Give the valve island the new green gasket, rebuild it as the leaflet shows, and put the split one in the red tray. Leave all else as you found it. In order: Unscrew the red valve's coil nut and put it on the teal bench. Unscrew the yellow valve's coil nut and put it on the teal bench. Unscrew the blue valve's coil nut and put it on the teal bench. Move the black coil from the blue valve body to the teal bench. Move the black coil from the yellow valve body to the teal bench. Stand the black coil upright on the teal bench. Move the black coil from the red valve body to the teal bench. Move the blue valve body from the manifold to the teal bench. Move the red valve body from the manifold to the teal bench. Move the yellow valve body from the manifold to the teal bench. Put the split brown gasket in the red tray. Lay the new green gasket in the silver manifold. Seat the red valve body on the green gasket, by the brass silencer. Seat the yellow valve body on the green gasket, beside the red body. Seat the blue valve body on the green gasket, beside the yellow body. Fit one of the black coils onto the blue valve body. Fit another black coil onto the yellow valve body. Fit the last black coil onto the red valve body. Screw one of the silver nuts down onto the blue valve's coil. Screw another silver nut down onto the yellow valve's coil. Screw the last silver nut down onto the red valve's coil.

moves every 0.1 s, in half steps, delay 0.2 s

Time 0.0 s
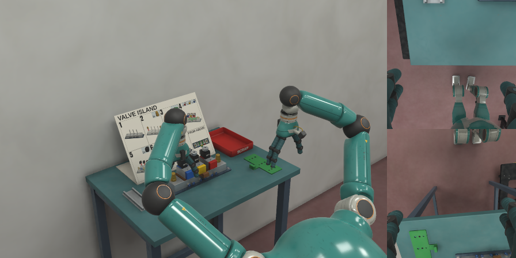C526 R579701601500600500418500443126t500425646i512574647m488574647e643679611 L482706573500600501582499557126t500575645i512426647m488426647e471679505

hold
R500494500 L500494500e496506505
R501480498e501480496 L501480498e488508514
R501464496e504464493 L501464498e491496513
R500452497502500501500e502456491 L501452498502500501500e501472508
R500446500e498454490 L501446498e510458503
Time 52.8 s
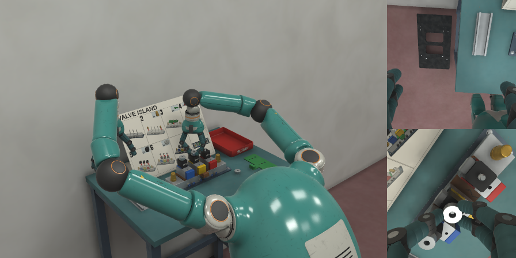C526 R494721651500600500598500481016t500482645i512516646m488515646e564684663 L428687579500600501579499561126t500575645i512426647m488426647e440664514

R502498501500516500500t500501500i500499500m500499500
R502498501500542500500t500499500i500502500m500501500
R500498500500570500500t500498500i500503500m500502500e505486497
R500500500500592500500t500497500i500504500m500503500
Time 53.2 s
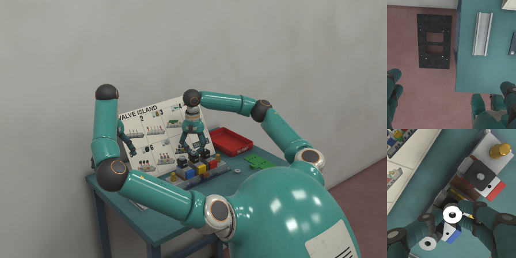C526 R494721651500600500597500476018t500481645i512516646m488516646e564684663 L428687579500600501579499561126t500575645i512426647m488426647e440664514

R501500498500606500500
R501500498500610500500m500503500e507488498
R498500499500610500500i500502500m500503500
R498500499498612499500e502484494
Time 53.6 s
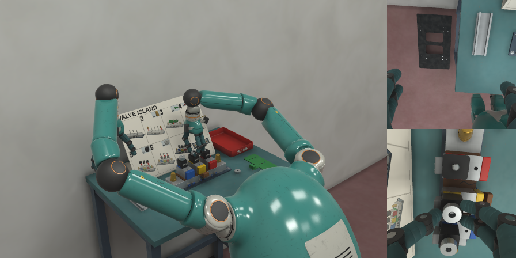C526 R495721651500600500554500416025t500478646i512520646m488519647e566680663 L428687579500600501579499561126t500575645i512426647m488426647e440664514

R500502500498612499500
R500500500500612500500
R500500500500610500500t500499500e507484495
R500500500500610500500
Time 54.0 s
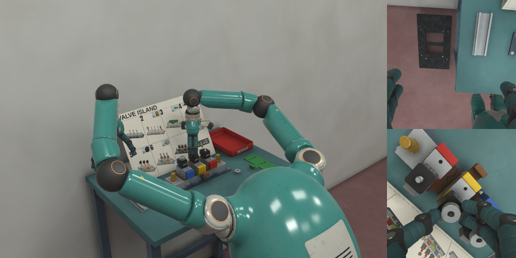C526 R494721651500600500484500401027t500478646i512522647m488522647e566678662 L428687579500600501579499561126t500575645i512426647m488426647e440664514

R500500500498612499500
R500500500498612499500e504482493
R500500500500612500500
R501500498500612500500
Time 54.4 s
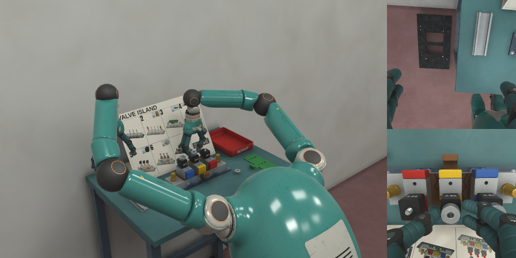C526 R495721651500600500416500445028t500477646i512522647m488522647e567675661 L428687579500600501579499561126t500575645i512426647m488426647e440664514

R501500498500610500500e507482492
R500500500500610500500
R500500500500612500500e503478490
R500502500498612499500
